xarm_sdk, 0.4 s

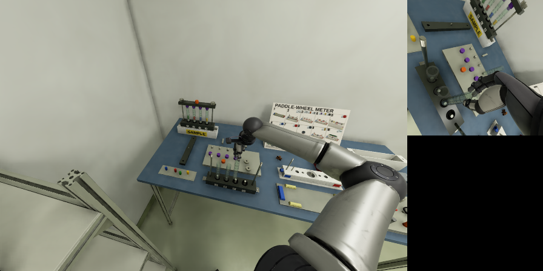R 447 -353 1027, -30 13 -95, 87 -36 -33, 15, tips 13 24 105, 20 51 105, 5 52 106, -8 36 47. Base. Head -24 40. Camera 128 -37 1508, 70 -31 -64, -41 -91 0
arm.set_servo_cartesian([447.2, -353.3, 1026.7, -161.0, -0.3, 67.4])
arm.set_gripper_position(157)
arm.move_thumb(13.1, 24.1, 104.8)
arm.move_index(20.2, 51.4, 105.0)
arm.move_middle(4.8, 51.7, 105.6)
arm.move_ring(-8.3, 36.1, 47.0)
base.move(0.0, 0.0, 0.0)
head.move(-24.1, 39.9)

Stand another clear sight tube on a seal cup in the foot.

arm.set_servo_cartesian([444.6, -353.4, 1020.8, -160.9, 0.6, 67.4])
arm.set_gripper_position(0)
arm.move_thumb(12.1, 31.1, 102.8)
arm.move_index(19.2, 48.4, 104.0)
arm.move_middle(4.7, 46.6, 103.5)
arm.move_ring(-8.3, 35.8, 47.4)
base.move(0.1, 0.1, 0.0)
